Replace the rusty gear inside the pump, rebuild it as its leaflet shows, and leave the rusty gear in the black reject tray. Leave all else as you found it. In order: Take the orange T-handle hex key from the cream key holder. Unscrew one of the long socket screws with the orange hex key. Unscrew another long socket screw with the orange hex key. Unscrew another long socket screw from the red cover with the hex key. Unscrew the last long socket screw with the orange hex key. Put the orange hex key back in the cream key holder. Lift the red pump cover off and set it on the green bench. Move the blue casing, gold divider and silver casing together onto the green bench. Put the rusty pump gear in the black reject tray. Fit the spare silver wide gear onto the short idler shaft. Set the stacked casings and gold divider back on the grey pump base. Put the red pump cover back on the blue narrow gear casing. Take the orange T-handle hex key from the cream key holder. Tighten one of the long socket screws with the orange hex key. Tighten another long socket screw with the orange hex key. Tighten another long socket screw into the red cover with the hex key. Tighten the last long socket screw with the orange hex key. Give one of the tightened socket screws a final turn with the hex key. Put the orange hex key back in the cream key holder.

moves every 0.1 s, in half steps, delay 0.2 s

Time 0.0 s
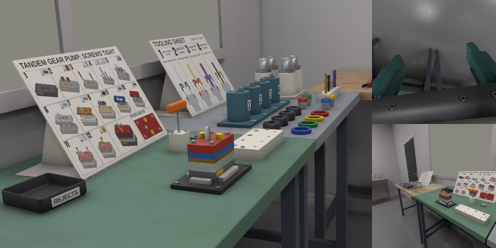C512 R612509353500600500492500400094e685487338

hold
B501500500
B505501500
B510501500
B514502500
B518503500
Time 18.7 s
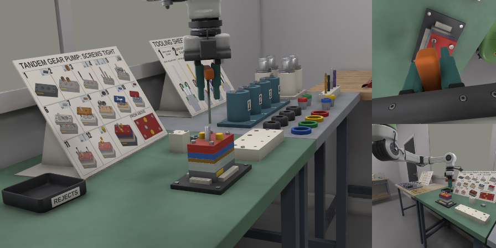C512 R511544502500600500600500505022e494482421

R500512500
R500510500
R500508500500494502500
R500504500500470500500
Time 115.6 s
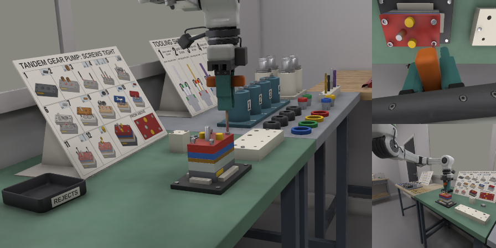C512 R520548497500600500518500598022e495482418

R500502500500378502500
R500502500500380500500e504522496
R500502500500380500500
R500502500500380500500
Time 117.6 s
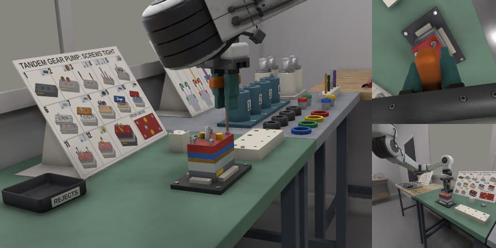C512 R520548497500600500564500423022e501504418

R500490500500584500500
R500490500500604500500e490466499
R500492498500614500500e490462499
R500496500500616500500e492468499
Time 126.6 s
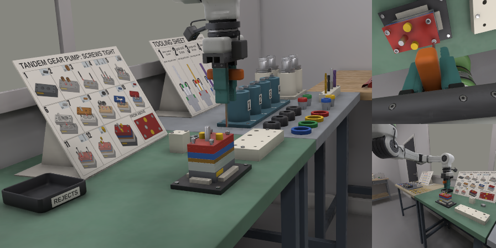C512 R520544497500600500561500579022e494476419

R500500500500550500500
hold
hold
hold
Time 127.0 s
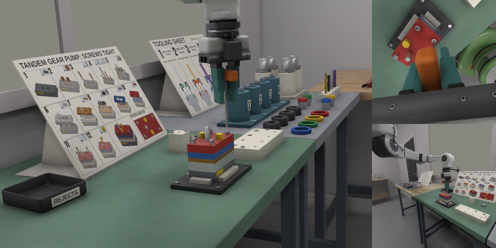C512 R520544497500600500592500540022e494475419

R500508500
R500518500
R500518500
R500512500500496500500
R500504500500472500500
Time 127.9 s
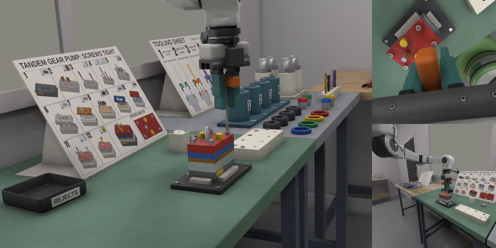C512 R520548497500600500581500558022e495478419

R500502500500380500500
R500502500500380500500
R500502500500380500500e504522498
R500502500500380500500
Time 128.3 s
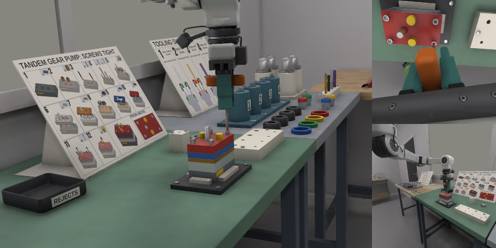C512 R520548497500600500511500599022e495482418

R500502500500378500500
R500502500500378500500e506526495
R500502500500380500500
R500502500500380500500
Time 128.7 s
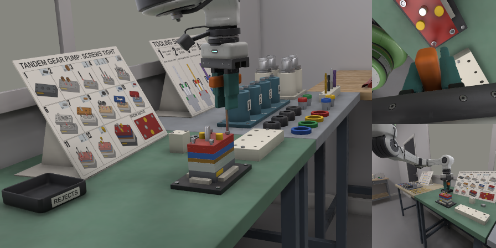C512 R520547497500600500423500563022e496488418

R500502500500380500500
R500502500500378500500e510532499
R500502500500378500500
R500502500500380500500
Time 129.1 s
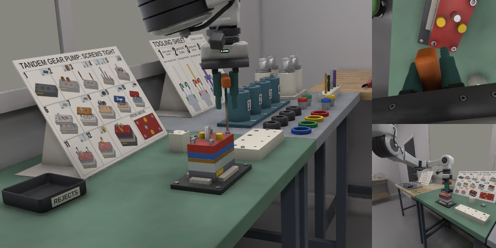C512 R520547497500600500400500492022e498494418

R500502500500380500500e512536499
R500502498502380500500
R500502498502380500500
R500502500500378500500e517540504
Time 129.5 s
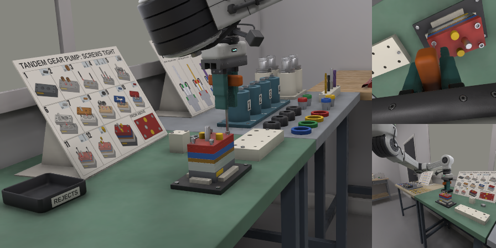C512 R520547497500600500453500412022e501502418

R500502500500378500500
R500502500500380500500
R500502500500382500500e519538506
R500502500500398500500e502504500
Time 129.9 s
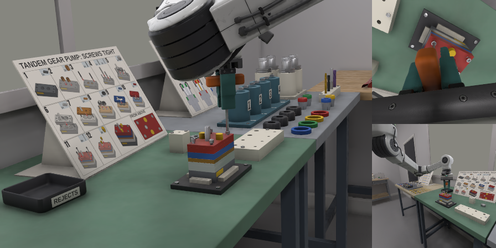C512 R520547497500600500528500404022e504509419

R500500500502424500500e487472493
R500496500e477454491
R500490500500504500500e473442493
R500486500500540500500e472428497
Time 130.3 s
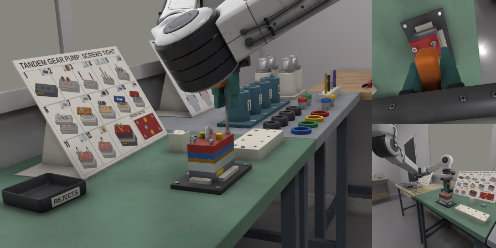C512 R520547497500600500585500447022e505511419

R500484500500564500500e478438499
R500488498500588500500e484454500
R502492500500606500500e488462499
R500494500500614500500e492468501
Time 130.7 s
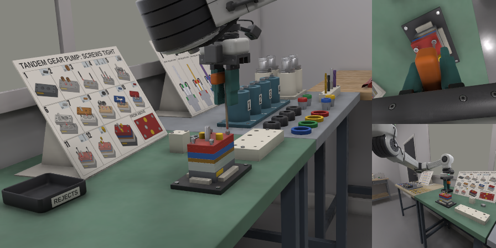C512 R520545497500600500565500424022e498495418

R500496500500616500500
R500498500500618500500e492472501
R500500500500618500500
R500500500500616500500e494470503
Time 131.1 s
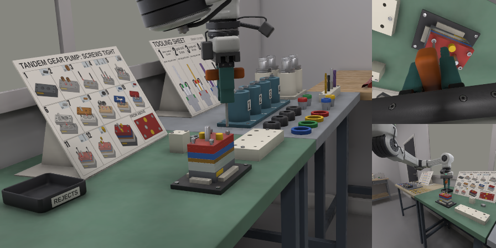C512 R520544497500600500486500401022e497489418

R500498500500616500500
R500498500500618500500
R500500500500618500500e496478502
R500500500500616500500e498488502
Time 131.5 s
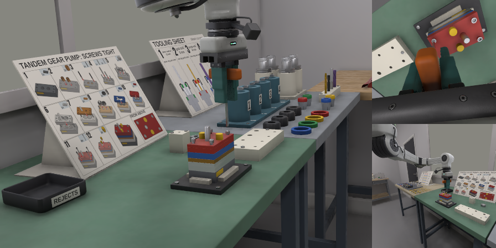C512 R520544497500600500421500438022e496485418

R502498500500616500500
R500498500500618500500
R500498500500618502500
R500500500500618502500e496478500
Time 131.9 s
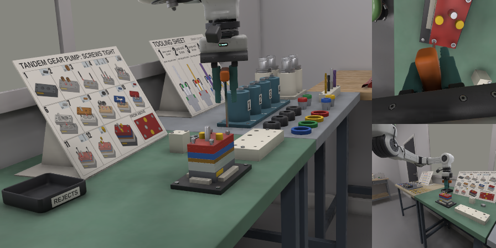C512 R520544497500600500402500520022e495482418

R502500500500618500500
R502500500500616500500
R500498500500616500500e498482500
R500498500500618500500
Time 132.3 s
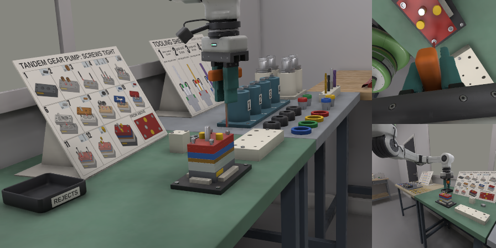C512 R520544497500600500462500593022e495478419

R500498500500618500500
R500500500500618500500e498484500
R500500500500614500500
R500498500500598500500
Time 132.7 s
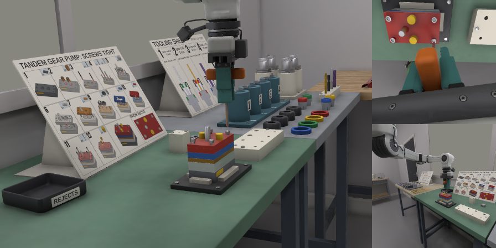C512 R520544497500600500537500593022e494475419

R500498500500576500500
R500500500500542500500e500492504
R500500500500514500500
hold
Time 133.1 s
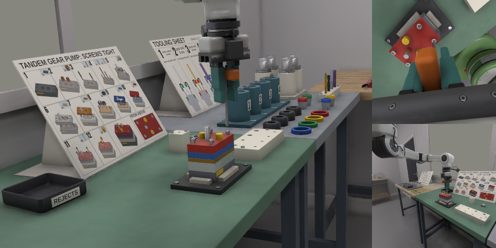C512 R520544497500600500589500545022e494473419

hold
R502508500500500500500
R502518500
R500518500
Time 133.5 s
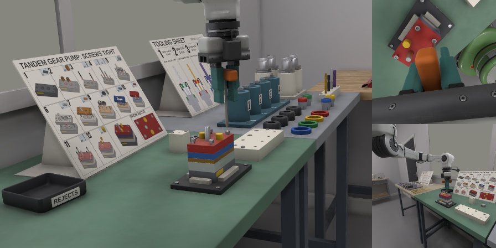C512 R520544497500600500592500540022e494472419

R500510500500496500500
R500504500500472500500
R500502500500440500500
R500502500500410500500e502512498
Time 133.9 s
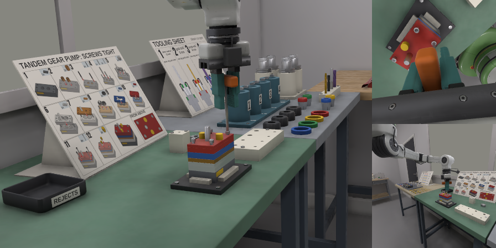C512 R520547497500600500590500543022e494475420

R500502500500390500500
R500502500500382500500e502516498
R500502500500380500500
R500502500500380500500
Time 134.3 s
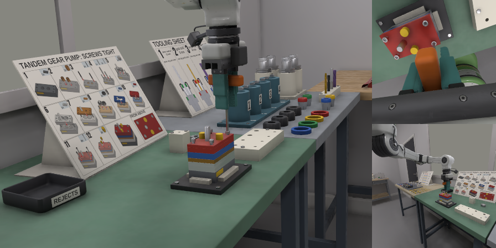C512 R520547497500600500552500585022e495477419

R500502500500380500500e502520498
R500502500500380500500
R502502500500380500500
R500502500500380500500e506522497
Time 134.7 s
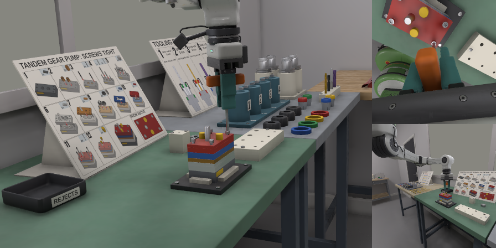C512 R520547497500600500457500590022e495482418

R500502500500380500500
R500502500500380500500
R500502500500382500500e506528499
R500502500500382500500
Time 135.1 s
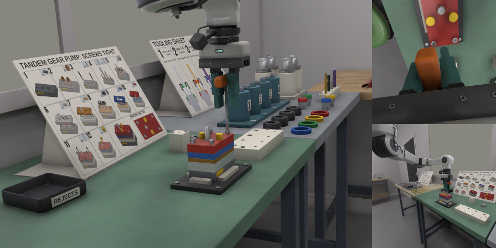C512 R520547497500600500406500534022e496486418

R500502500500380500500
R500502500500380500500e508530497
R500502500500380500500
R500502500500380500500
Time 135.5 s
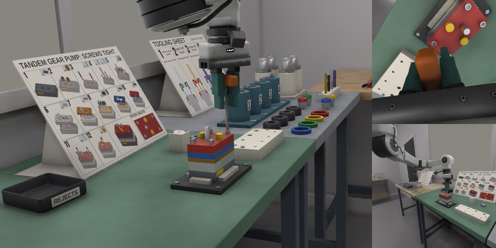C512 R520547497500600500414500449022e498492418

R500502500500380500500e512536499
R500502498500380500500
R500502498500382500500
R502502500500382500500e516540500
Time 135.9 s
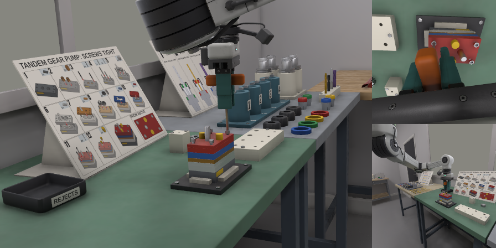C512 R520547497500600499485499401022e500499418

R502502500500384500500e514530502
R500502500500400500500e502502498
R500500500500424500500e487472495
R500496500500466500500e485466496
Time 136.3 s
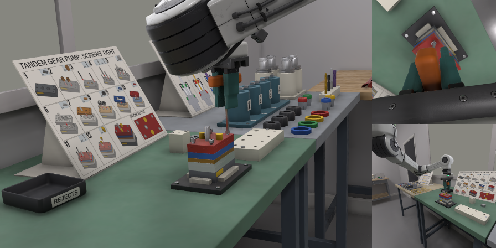C512 R520547497500600500566500425022e503507418

R500490500500506500500
R500486500500540500500
R500486500500564500500
R502488500500588500500e488466499
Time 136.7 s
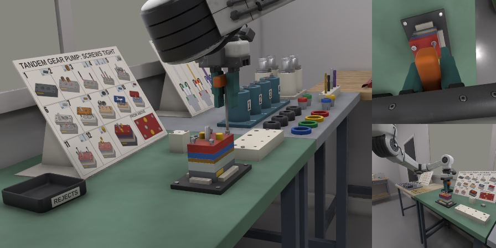C512 R520547497500600500585500447022e501502418

R500490500500606500500e486460498
R500494500500614500500e488464497
R500498500500616498500
R500498500500618500500e492470499
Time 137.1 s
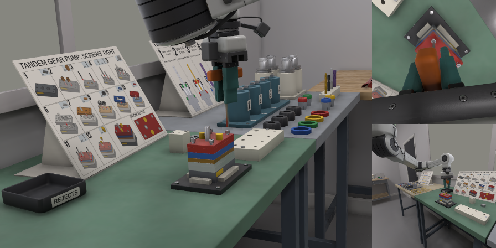C512 R520544497500600500539500408022e498495418

R500498500500618500500
R502500500500616500500
R500500500500616500500e494472499
R500498500500618500500
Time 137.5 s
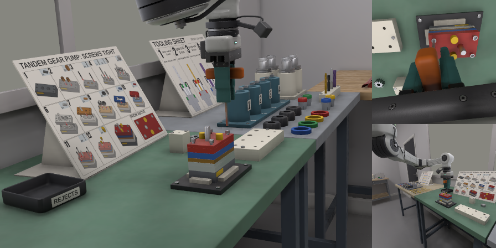C512 R520544497500600500455500411022e497489418

R500498500500618500500
R500500500500616500500e496478502
R500500500500616500500
R502498500500618500500e500496502
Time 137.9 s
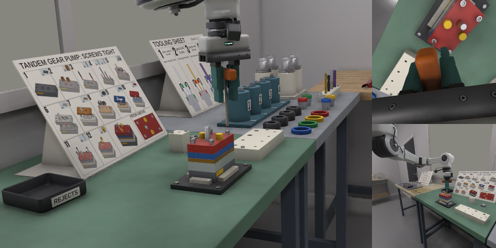C512 R520544497500600500403500477022e496484418

R500498500500618500500
R500500500500618500500
R500500500500618500500e496478502
R500498500500616500500
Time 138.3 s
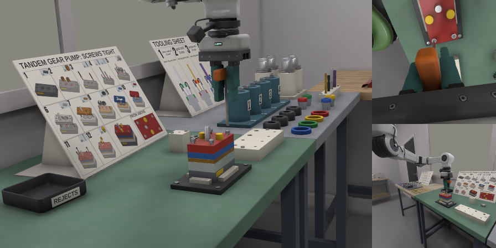C512 R520544497500600500427500568022e495481418

R502498500500616500500
R502498500500618500500e498482500
R500500500500618500500
R500500500500618500500e498482502
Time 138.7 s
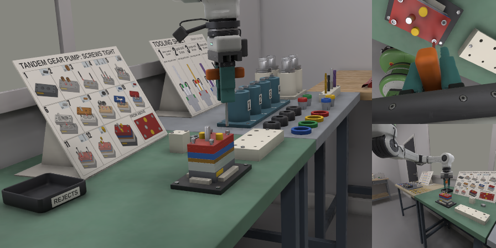C512 R520544497500600500505500600022e495477419

R500500500500614500500
R500498500500598500500
R500498500500576498500
R500498500500542498500e500494502
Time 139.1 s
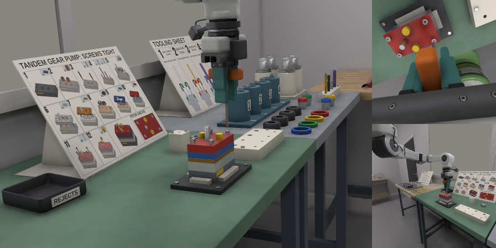C512 R520544497500600500572500569022e494474419

R500498500500514500500
hold
hold
R500510500
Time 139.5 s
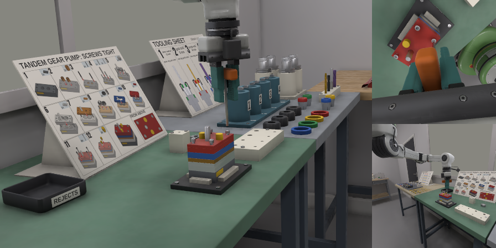C512 R520544497500600500592500540022e494473419

R500518500
R502518498
R502510498500496500500
R500504500500472500500
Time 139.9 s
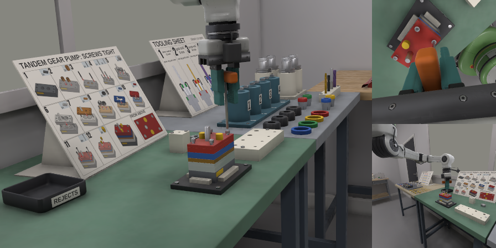C512 R520546497500600500592500540022e494475420

R500502500500442500500e500504498
R500502500500414500500
R500502500500394500500
R500502500500384500500e502516496
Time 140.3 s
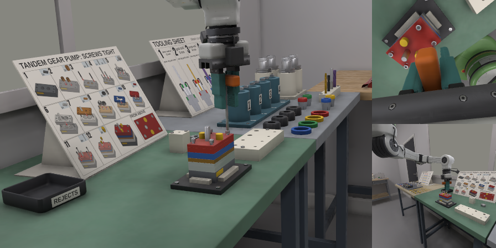C512 R520547497500600500581500558022e494476419

R500502500500382500500
R500502500500384500500
R500502500500384500500
R500502500500382500500e504520500
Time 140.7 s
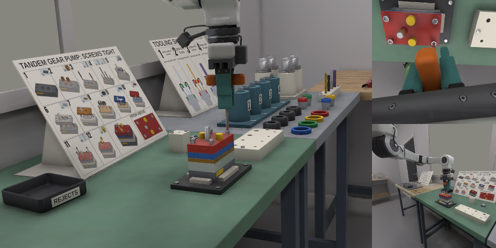C512 R520547497500600500503500600022e495481418

R500502500500382500500
R500502500500382500500
R500502500500382500500e506528499
R500502500500384500500
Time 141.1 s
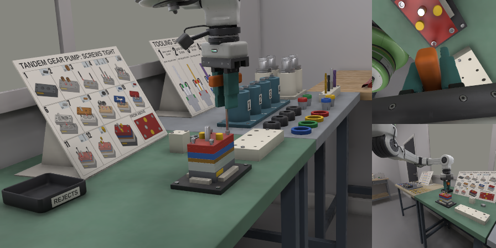C512 R520547497500600501433500575022e496484418

R500502500500384500500e506524499
R500502500500382498500
R500502500500382498500
R500502500500382500500e508530499
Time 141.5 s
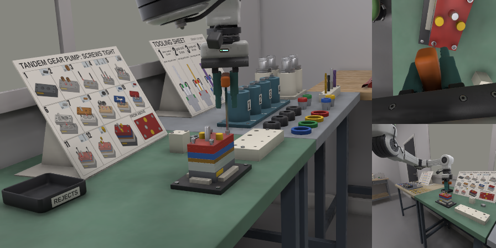C512 R520547497499600500400499498022e497490418

R500502500500382500500
R500502500500384500500
R500502500500386500500e510528499
R500502500500402500500e500498498
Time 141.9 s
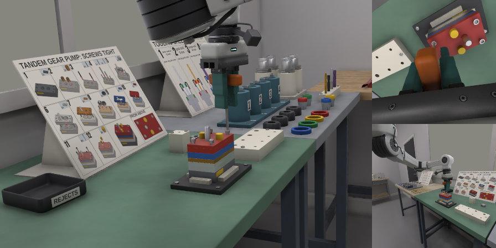C512 R520547497500600500437500422022e499496418

R500502500500424500500e498492498
R500502498500456500500
hold
hold
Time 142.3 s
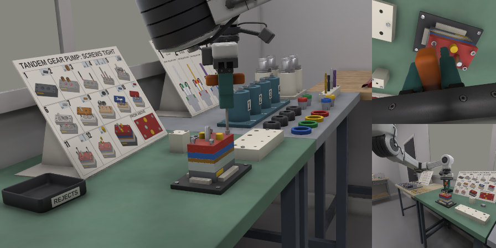C512 R520547497500600500503500400022e499498418

hold
R500496500500510500500e496504502
R500488500500518500500e493494505
R500468502500514500500e487466508
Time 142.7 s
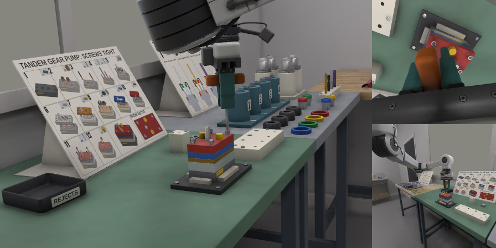C512 R520547497500600500510500400022e500499417

R497456508500508500500e483442510
R487466526500512500500e487454524
R477482545500520498500e490470537
R465498566500528498500
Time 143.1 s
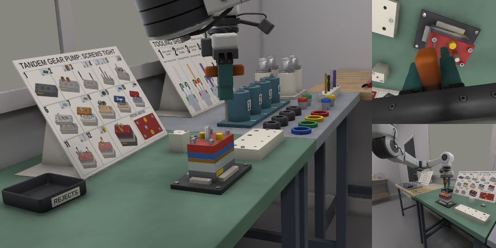C512 R520541498500600500500500400022e497492419

R457512583500534500500
R454518590500538502500
R452520592502538502500
R450520592502538502500
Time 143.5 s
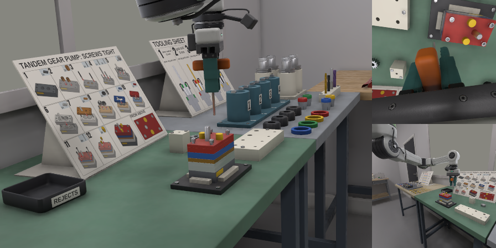C512 R513541511501600499481499402022e496488431

R450520592502540502500e515490583
R452518592502540502500
R454518588500538502500
R460518575500532502500
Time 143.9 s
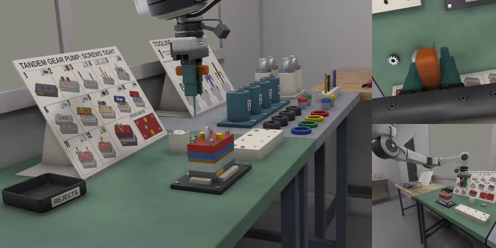C512 R501545533501600499450500413022e500486453

R470516558502524502500
R482522534502514502500
R493528513
R498520502
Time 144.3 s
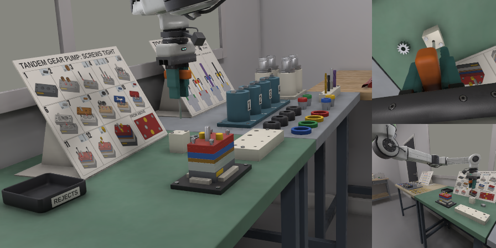C512 R494549546500600499434500425022e504486465

hold
hold
hold
R502512496
